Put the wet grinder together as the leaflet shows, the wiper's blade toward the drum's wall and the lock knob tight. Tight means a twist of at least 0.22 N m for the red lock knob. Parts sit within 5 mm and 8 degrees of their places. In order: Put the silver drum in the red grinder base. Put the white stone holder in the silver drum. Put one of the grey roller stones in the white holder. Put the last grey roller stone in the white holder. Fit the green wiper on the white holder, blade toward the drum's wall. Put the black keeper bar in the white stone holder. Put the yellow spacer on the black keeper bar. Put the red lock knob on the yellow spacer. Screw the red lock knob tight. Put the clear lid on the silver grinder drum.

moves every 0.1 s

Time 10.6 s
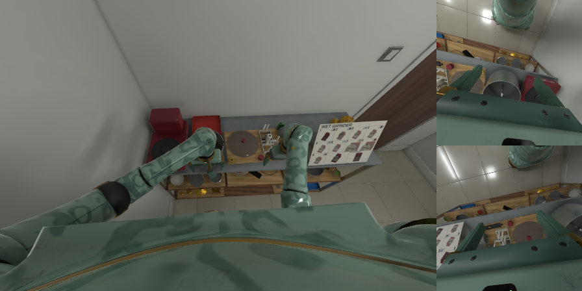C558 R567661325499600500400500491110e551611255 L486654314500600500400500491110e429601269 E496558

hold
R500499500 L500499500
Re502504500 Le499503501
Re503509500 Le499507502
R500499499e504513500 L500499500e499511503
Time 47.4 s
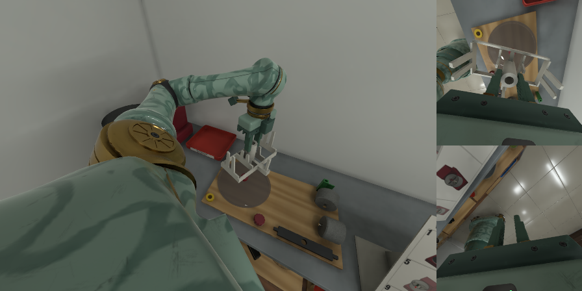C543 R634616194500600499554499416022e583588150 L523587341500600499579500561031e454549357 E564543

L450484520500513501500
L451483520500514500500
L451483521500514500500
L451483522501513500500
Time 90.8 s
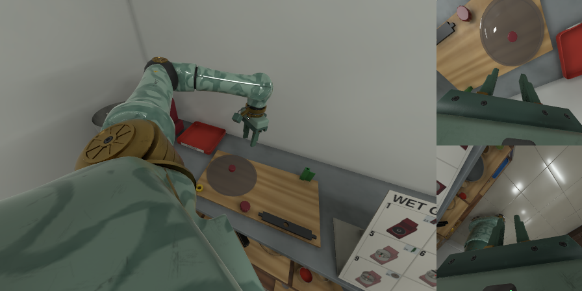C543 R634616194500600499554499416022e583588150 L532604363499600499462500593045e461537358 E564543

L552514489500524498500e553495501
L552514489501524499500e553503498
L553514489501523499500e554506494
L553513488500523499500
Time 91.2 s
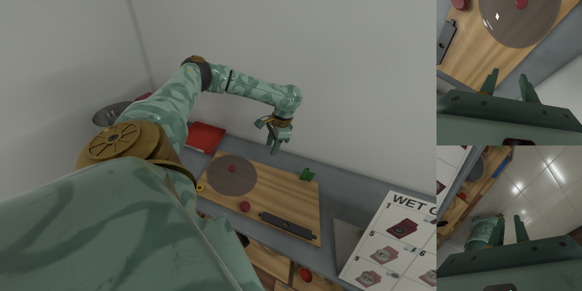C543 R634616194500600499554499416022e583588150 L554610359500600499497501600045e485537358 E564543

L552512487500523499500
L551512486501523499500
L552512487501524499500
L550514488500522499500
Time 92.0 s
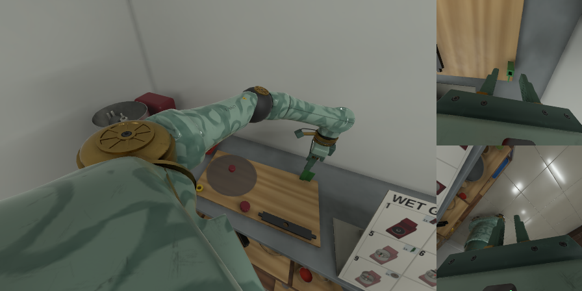C543 R634616194500600499554499416022e583588150 L591624350500600499552501585045e522550339 E564543

L505511500
L501505500
L500501500
hold
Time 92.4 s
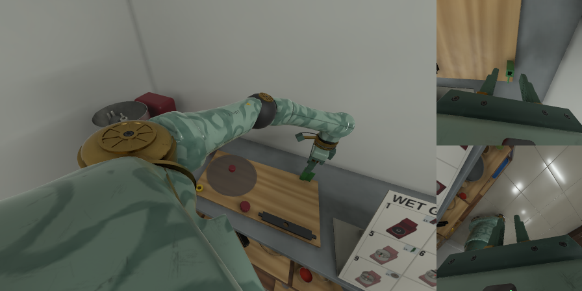C543 R634616194500600499554499416022e583588150 L593627350500600500554500584045e524552337 E564543

hold
hold
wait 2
L500500500500499500500
L501502500500497500500
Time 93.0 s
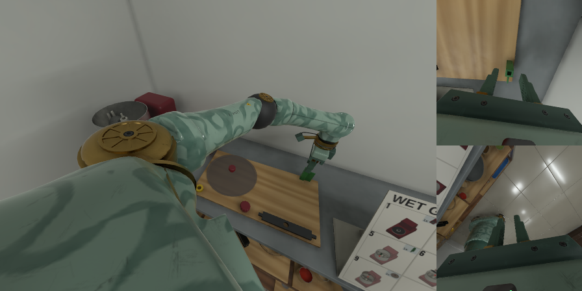C543 R634616194500600499554499416022e583588150 L593627350500600500553500585045e524552337 E564543

L501504499500495500500
L501504500500494500500
L501504500500495500500
L500504500
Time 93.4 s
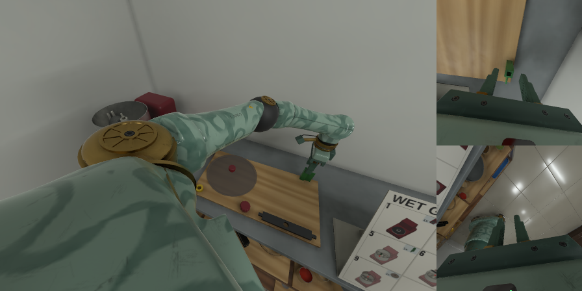C543 R634616194500600499554499416022e583588150 L594629350500600500546500589045e525554335 E564543

L500505500500499500500
L500505500
L500505500
L500505500
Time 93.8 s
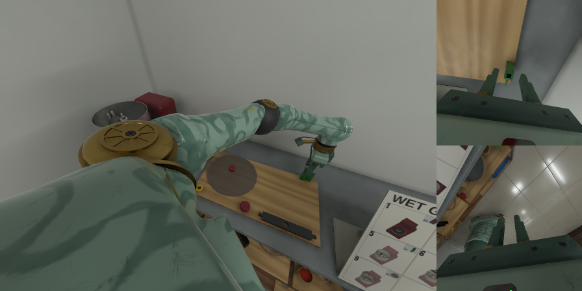C543 R634616194500600499554499416022e583588150 L594631350500600499546501589045e526555334 E564543

L499505499
L499505500
L499505500
L499505500
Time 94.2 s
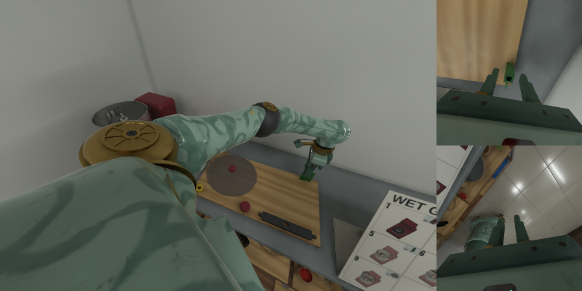C543 R634616194500600499554499416022e583588150 L594634350500600500546501589045e526557334 E564543

L499505499
L500505499
L500504500
L499504500
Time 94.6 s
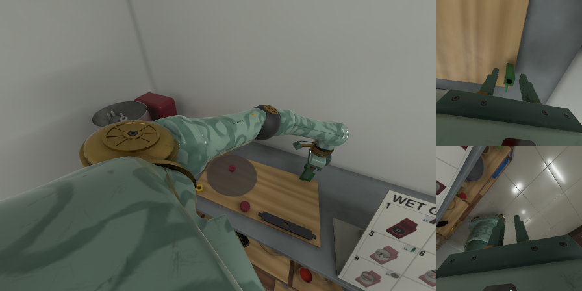C543 R634616194500600499554499416022e583588150 L593636350500600500546500589045e527558333 E564543

L499503500
hold
hold
L500499500500500499460
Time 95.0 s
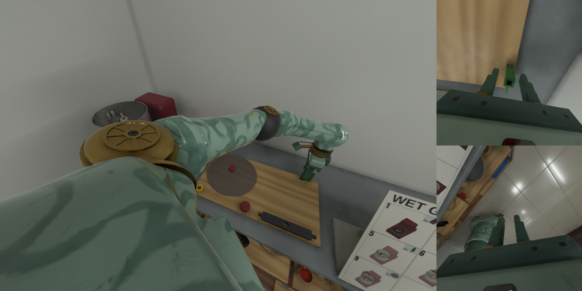C543 R634616194500600499554499416022e583588150 L593637350500600500546500589045e527559332 E564543

L499499500500500500460
L499500500500500500460
L500500500500500500483
hold
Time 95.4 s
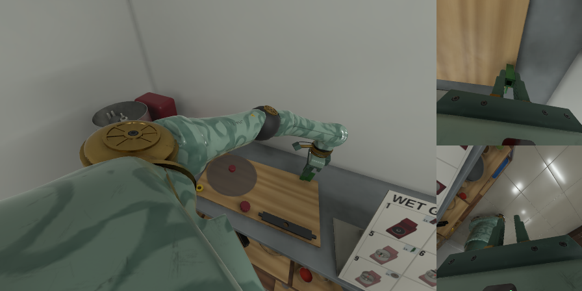C543 R634616194500600499554499416022e583588150 L593637350500600500546500589017e527559333 E564543

hold
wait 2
L499494499
L499485499e496487509
L499471501e494479512
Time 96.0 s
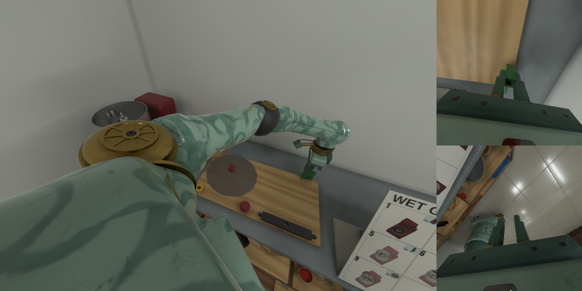C543 R634616194500600499554499416022e583588150 L593632350500600500546500589017e526556334 E564543

L496460502
L483457505499503500500
L469462508499506500500
L457472510499509500500
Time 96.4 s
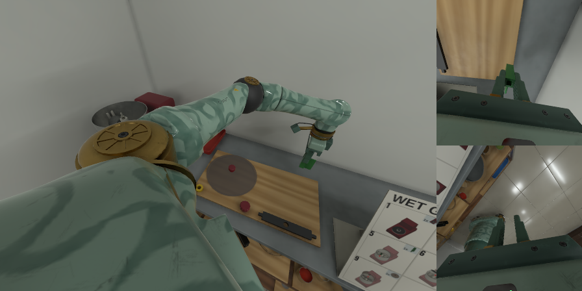C543 R634616194500600499554499416022e583588150 L584616352501600500551500586017e516545345 E564543

L450480511499510501500
L448485512499511501500
L447485512500511501500e449489520
L447485513500511501500e450489515
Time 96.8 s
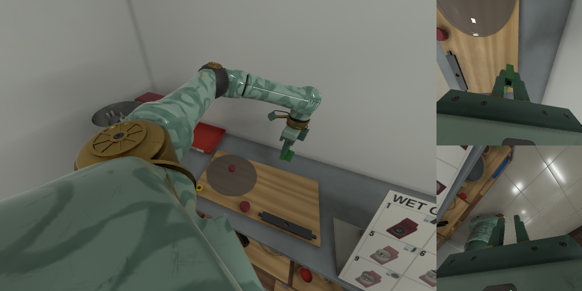C543 R634616194500600499554499416022e583588150 L562609357501600500564499577017e493540356 E564543

L448486513500511501500
L448487513499511501500
L448487513499511501500
L449487513500511501500
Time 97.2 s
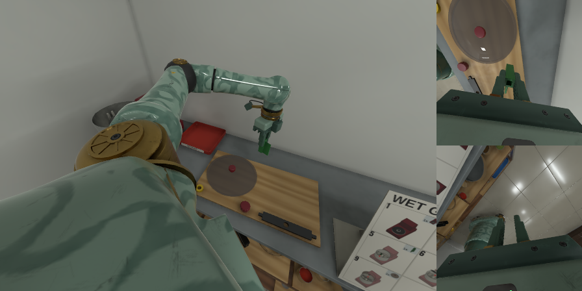C543 R634616194500600499554499416022e583588150 L543604362501600499574500567017e471539359 E564543

L449486512500511501500
L448485512500511501500
L447485513500511501500
L445486513500511501500
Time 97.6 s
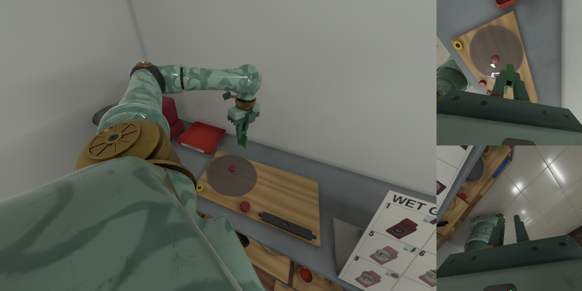C543 R634616194500600499554499416022e583588150 L521598367501600499584500554017e449540356 E564543

L445488512500511501500
L446487513500511501500
L446486514500511501500e461510479
L447485515500511501500e465512479
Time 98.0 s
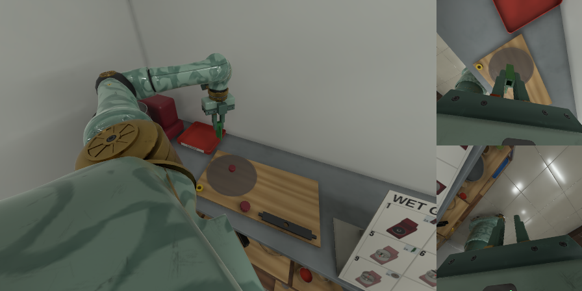C543 R634616194500600499554499416022e583587150 L495591373500600499593500538017e429542347 E564543

L447484515500511501500e469511478
L447484514500511501500e472509478
L447485513500511500500
L448485513500511500500
